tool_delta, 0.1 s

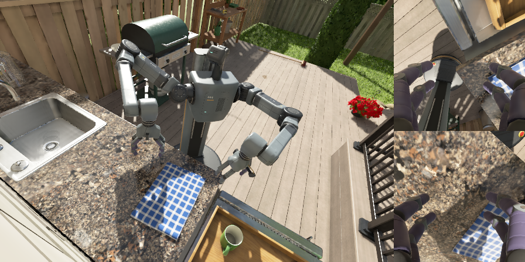R -144 779 620, -2 100 -9, 100 3 6, 111, tips 22 -68 176, 22 62 176, -22 62 176, -22 -62 176. L 286 789 525, -9 99 10, -88 -3 -47, 111, tips 22 68 176, 22 -62 176, -22 -62 176, -22 62 176. Camera 864, 10 69 71, 99 -14 0

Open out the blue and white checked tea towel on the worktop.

R487493502502496508482t500508500i500488500m500489500r500511500 L494518502498496492483t500492500i500511500m500511500r500489500
